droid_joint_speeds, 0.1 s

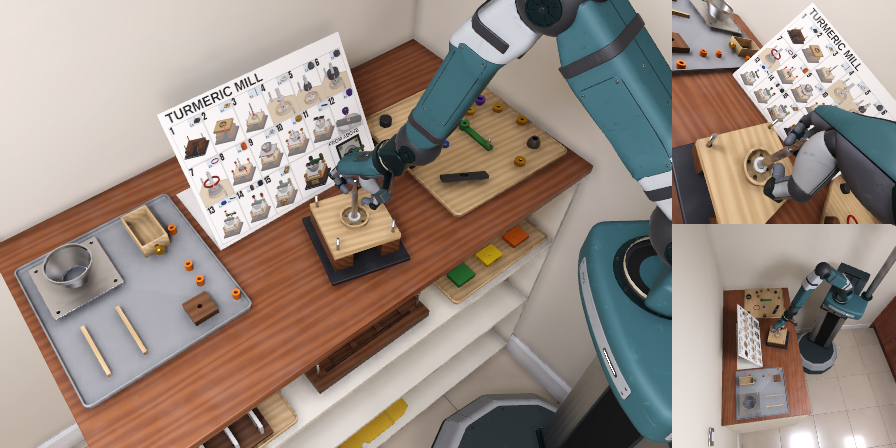R joints 40 42 119 -18 0, 467 -321 123, 0 0 -100, 77 -64 0, 18, tips 17 24 107, 17 70 108, 6 44 74. Torso joints 861. Base. Camera 516 454 1029, -1 -62 -78, -100 3 -1

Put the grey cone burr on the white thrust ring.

[0.00, -0.22, 0.06, 0.16, 0.00, 0.81, 0.000, 0.000, 0.000, 0.000, 0.000, 0.000, 0.000, 0.000, 0.000, 0.000, 0.000, 0.000, 0.00]
